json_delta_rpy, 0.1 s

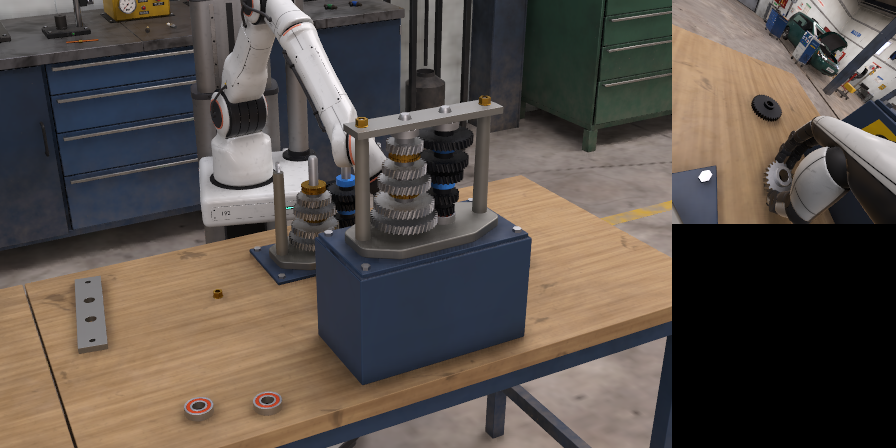R 602 328 827, 0 0 -100, 45 89 0, 46, tips 22 31 177, 34 98 178, 9 99 178, -14 58 83, -30 58 75. Base. Camera 2159 -73 1676, -90 13 -43, 16 99 -2

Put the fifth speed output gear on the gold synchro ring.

{"arm": {"position": {"x": 0.3, "y": 0.3, "z": 9.9}, "grip": 0.23, "thumb": {"thumb_x": 0.0, "thumb_y": -1.6, "thumb_z": 1.0}, "middle": {"middle_x": 0.3, "middle_y": 1.1, "middle_z": 1.0}, "ring": {"ring_x": -0.4, "ring_y": 1.0, "ring_z": -0.9}}}
